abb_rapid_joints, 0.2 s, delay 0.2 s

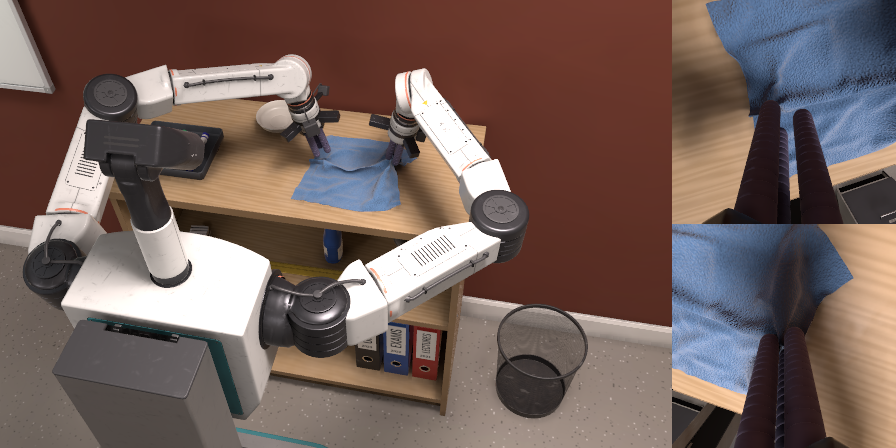R joints 90 52 93 88 66 95 -53, 696 -256 446, 14 21 -97, 87 -49 2, 8. L joints 105 11 70 73 -48 -78 -103, 695 -74 444, 11 -19 -98, -4 -98 19, 16. Torso joints 703. Camera -610 -492 1731, 63 19 -75, 23 -97 -6
T_ROB_R: MoveAbsJ [89.9,51.7,93.4,88.3,66.1,95.0,-53.1], vmax, fine, tool0;
T_ROB_R: g_MoveTo 8.3;
T_ROB_L: MoveAbsJ [105.5,10.9,70.0,72.8,-47.7,-77.9,-102.5], vmax, fine, tool0;
T_ROB_L: g_MoveTo 15.6;
Set_torso [703.4];

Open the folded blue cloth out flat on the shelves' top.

T_ROB_R: MoveAbsJ [89.3,51.5,93.6,88.5,66.4,94.4,-52.4], vmax, fine, tool0;
T_ROB_R: g_MoveTo 4.1;
T_ROB_L: MoveAbsJ [104.1,7.4,69.5,66.6,-42.5,-85.2,-105.6], vmax, fine, tool0;
T_ROB_L: g_MoveTo 48.7;
